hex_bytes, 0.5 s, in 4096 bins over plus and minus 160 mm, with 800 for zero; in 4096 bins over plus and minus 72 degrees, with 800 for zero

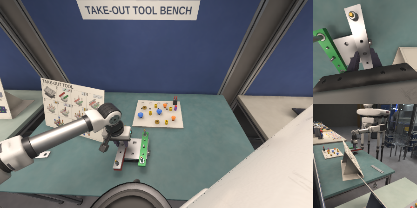R -165 538 272, 0 100 0, -100 0 4, 31. Base. Camera 628, 0 70 72, 100 0 0

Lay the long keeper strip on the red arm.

8057FD84A7FD8077FF8B0800800800
